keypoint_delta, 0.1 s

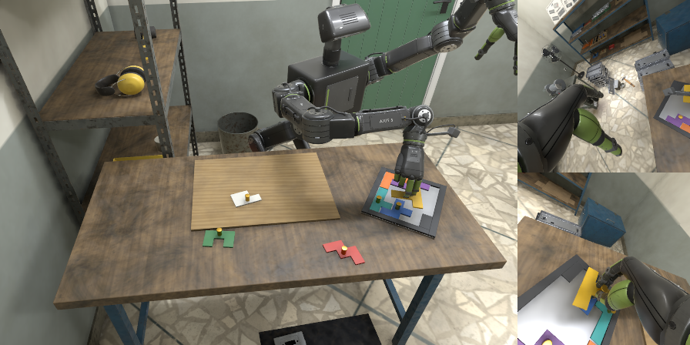R 451 749 799, 2 100 -2, -29 -1 -96, 4, tips 16 38 123, 23 54 124, 6 59 125, -10 43 56, -22 41 51. L 674 424 977, -1 100 0, -54 0 84, 96, tips 15 12 123, 21 -106 124, 4 -106 125, -13 -107 122, -28 -104 102. Base. Camera 1687, 0 64 76, 100 1 0

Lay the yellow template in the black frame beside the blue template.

R549506522502499491496499504t501513495i499495498m500492496r500500500l500500501 L501500501 B500500500
